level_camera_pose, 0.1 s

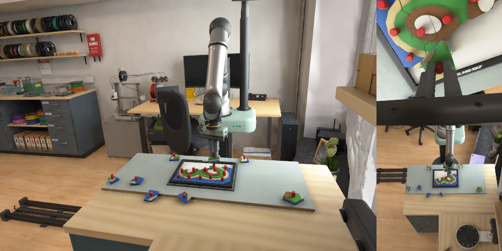R 84 449 954, 0 100 0, -85 0 53, 10. Base. Camera 544, -2 31 95, 100 6 0
R521612489500600500415500553010 B500500500

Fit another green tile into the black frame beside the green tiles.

R512615490500600500417500556000
